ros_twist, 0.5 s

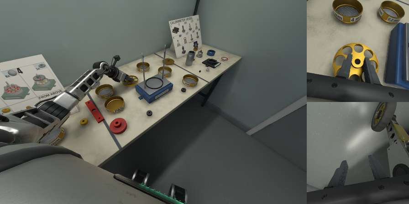R 95 -328 488, 18 10 -98, -50 87 0, 50. L 607 369 847, 67 -27 -70, -37 -93 1, 27. Base. Camera 114 26 1272, 61 21 -76, 33 -94 0

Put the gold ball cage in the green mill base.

right_twist: {linear: {x: 0.000, y: 0.000, z: 0.000}, angular: {x: 0.00, y: 0.00, z: 0.00}}
right_gripper: {position: 0.050}
left_twist: {linear: {x: -0.084, y: 0.096, z: 0.171}, angular: {x: 0.01, y: 0.01, z: 0.21}}
left_gripper: {position: 0.000}
cmd_vel: {linear: {x: 0.000, y: 0.000}, angular: {z: 0.000}}
